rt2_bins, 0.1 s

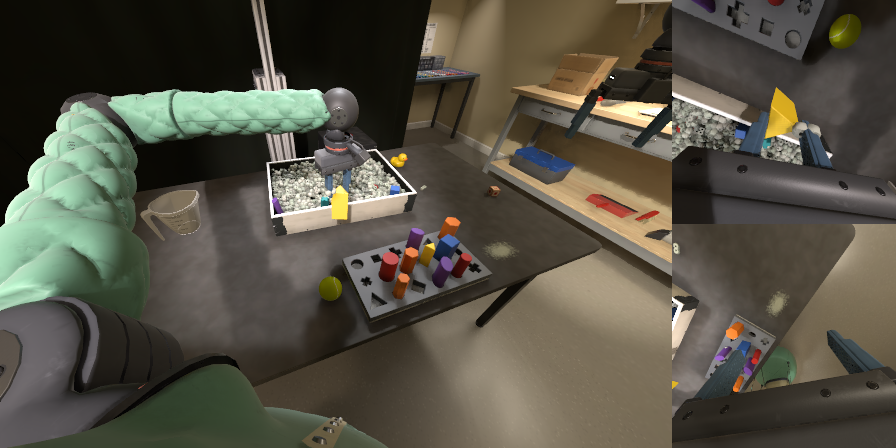R 834 -303 399, 0 0 -100, 0 -100 0, 110. L 624 249 235, 1 1 -100, -78 62 0, 40. Base. Head 24 42. Camera 139 35 594, 67 30 -68, 41 -91 0

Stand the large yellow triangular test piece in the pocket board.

0 128 128 128 128 128 128 0 116 114 125 128 128 138 188 128 128 128 128 128
